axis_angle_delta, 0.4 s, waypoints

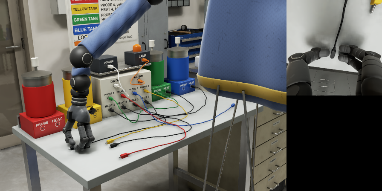R 730 139 7, 3 17 -99, -100 6 -2, 23, tips 0 -23 159, 15 22 160, -15 22 160. Base. Camera -270 896 575, 62 -73 -28, -77 -64 -3

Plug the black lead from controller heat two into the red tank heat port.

position: 0.0 0.0 0.0; rotation: -0.04 -0.99 -0.17 0.1; gripper: 1.3; thumb: 0.0 0.5 0.0; index: 0.0 -0.5 0.0; middle: 0.0 -0.5 0.0
base: 0.0 0.0 0.0
